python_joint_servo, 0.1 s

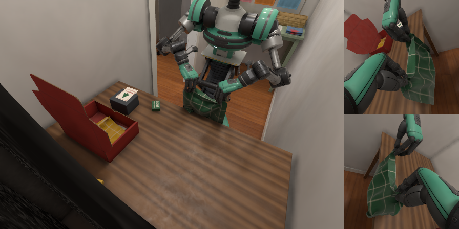R joints 55 25 -43 98 65 -74 -16, 517 3 159, 5 9 -99, 41 91 10, 0, tips 14 35 126, 22 50 125, 4 50 127, -13 47 121, -27 49 110. L joints 40 36 -19 101 74 -85 -34, 516 160 160, 5 -10 -99, -42 90 -11, 0, tips 15 -38 126, 21 -51 126, 4 -50 126, -13 -47 122, -28 -49 109. Torso joints 260. Base. Camera 1212 278 694, -62 -34 -70, -51 86 4
right.servo_j([0.957, 0.441, -0.758, 1.714, 1.135, -1.297, -0.284])
right.gripper.move(0.000)
right.move_thumb(0.014, 0.035, 0.126)
right.move_index(0.022, 0.050, 0.125)
right.move_middle(0.004, 0.050, 0.127)
right.move_ring(-0.013, 0.047, 0.121)
right.move_little(-0.027, 0.049, 0.110)
left.servo_j([0.706, 0.625, -0.324, 1.768, 1.283, -1.479, -0.595])
left.gripper.move(0.000)
left.move_thumb(0.015, -0.038, 0.126)
left.move_index(0.021, -0.051, 0.126)
left.move_middle(0.004, -0.050, 0.126)
left.move_ring(-0.013, -0.047, 0.122)
left.move_little(-0.028, -0.049, 0.109)
torso.move(0.260)
base.move(0.000, 0.000, 0.000)

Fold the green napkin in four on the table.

right.servo_j([0.959, 0.438, -0.758, 1.705, 1.136, -1.296, -0.289])
right.move_thumb(0.016, 0.051, 0.121)
right.move_index(0.021, 0.042, 0.123)
right.move_middle(0.005, 0.044, 0.124)
left.servo_j([0.710, 0.622, -0.327, 1.759, 1.282, -1.479, -0.599])
left.move_thumb(0.016, -0.052, 0.120)
left.move_index(0.020, -0.042, 0.122)
left.move_middle(0.004, -0.046, 0.123)
left.move_little(-0.027, -0.048, 0.109)
base.move(0.003, 0.000, 0.000)
